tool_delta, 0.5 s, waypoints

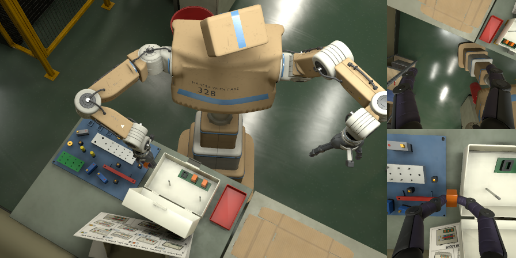R -226 1579 587, 0 100 1, 88 0 -48, 13, tips 0 -15 144, 0 15 145. L 447 1201 471, 0 100 0, -100 0 8, 126, tips 0 75 146, 0 -74 147. Base. Camera 1718, -1 90 43, 100 1 0

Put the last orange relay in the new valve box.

R550628505499500500487t500527485i500460475 L500499501500500500500 B500500500
